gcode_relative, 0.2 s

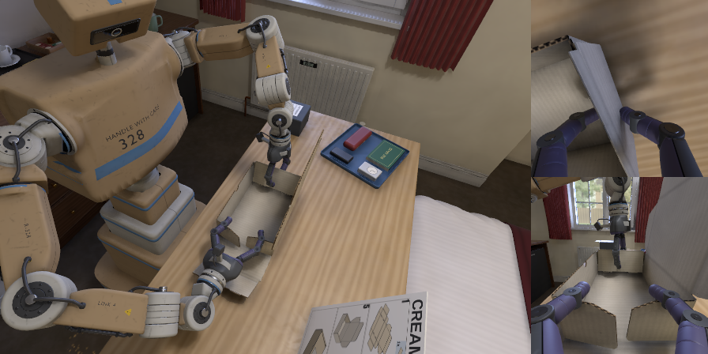R 461 -104 78, -2 100 -5, 100 2 0, 74, tips 0 -46 146, 0 45 147. L 463 135 41, 9 -3 -100, 24 97 0, 21, tips 0 7 143, 0 -31 145. Base. Camera 644 -485 736, -23 64 -73, 91 41 7

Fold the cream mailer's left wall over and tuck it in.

T1 G91 G1 X0.0 Y0.3 Z0.0 A0.0 B0.0 C0.0 S76.1
T2 G91 G1 X0.0 Y0.5 Z-0.4 A0.0 B0.0 C0.0 S4.6
T2 M100 (thumb) 0.0 -5.2 -1.2
T2 M100 (index) 0.0 2.8 -0.6
